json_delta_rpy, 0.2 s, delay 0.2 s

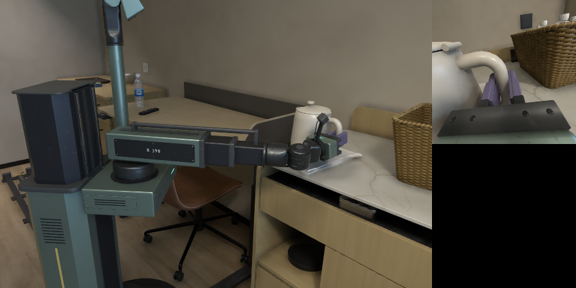R 734 38 589, 79 58 18, 58 -81 4, 19. Base. Camera 418 -1002 915, -8 94 -33, 100 9 0

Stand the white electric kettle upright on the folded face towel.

{"arm": {"position": {"x": 11.0, "y": 9.1, "z": 0.0}, "rotation": {"roll": -0.1, "pitch": -0.1, "yaw": -0.1}, "grip": 0.00}}
